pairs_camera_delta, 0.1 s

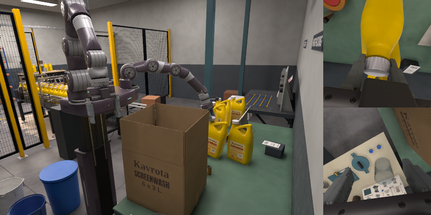R -221 38 752, 11 98 18, 79 -20 58, 94. L 380 85 1425, 35 94 2, 62 -25 74, 44. Base. Camera 806, -3 -96 -29

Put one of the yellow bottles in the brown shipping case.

R: position x=-1 y=+0 z=+0 rotation rx=+0.1 ry=+0.0 rz=-0.1 | L: position x=+7 y=-22 z=-9 rotation rx=-0.6 ry=+0.5 rz=-0.9 grip=-10 | base forward=+0 left=+0 turn_left=+0.0
